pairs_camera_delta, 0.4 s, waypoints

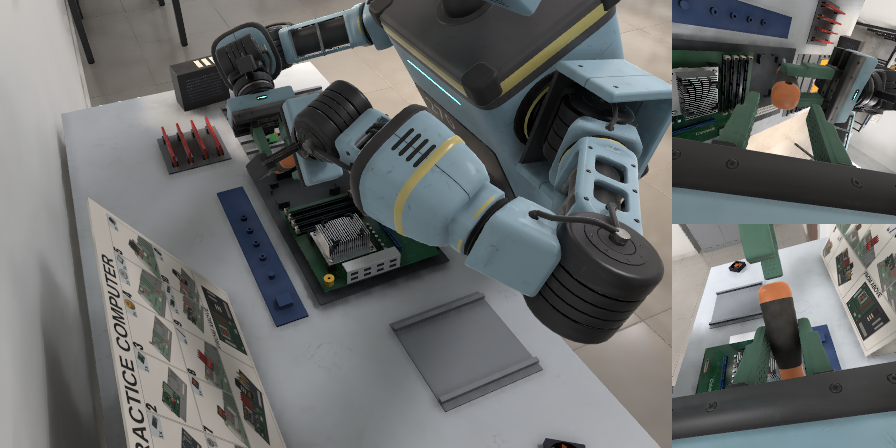R -85 -104 906, 37 86 -34, -92 28 -29, 29. L -61 -104 836, -29 5 96, -28 -96 -3, 49. Base. Camera 732, -2 -75 -66

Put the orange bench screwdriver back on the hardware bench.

R: position x=+0 y=+0 z=+0 rotation rx=+0.0 ry=+0.1 rz=+0.2 grip=-28 | L: position x=+2 y=-2 z=-7 rotation rx=+0.1 ry=+0.1 rz=+0.0 | base forward=+0 left=+0 turn_left=+0.0
